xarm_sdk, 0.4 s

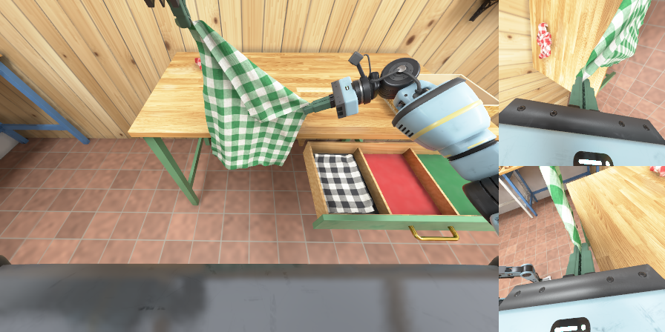R 635 -176 932, 14 86 -50, 99 -17 0, 2. L 625 128 1147, 55 1 -84, -84 0 -55, 2. Base. Head 0 55. Camera 204 0 1245, 57 0 -82, 0 -100 0
right.set_servo_cartesian([634.6, -176.3, 931.7, 179.9, -60.1, 80.6])
right.set_gripper_position(15)
left.set_servo_cartesian([625.0, 127.6, 1146.7, -146.6, 0.3, -89.9])
left.set_gripper_position(15)
base.move(0.0, 0.0, 0.0)
head.move(0.1, 55.0)

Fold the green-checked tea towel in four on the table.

right.set_servo_cartesian([661.5, -193.9, 931.7, 180.0, -60.1, 74.6])
right.set_gripper_position(13)
left.set_servo_cartesian([655.1, 111.7, 1147.2, -143.5, 0.3, -89.9])
left.set_gripper_position(0)
base.move(-0.1, 0.1, 0.0)
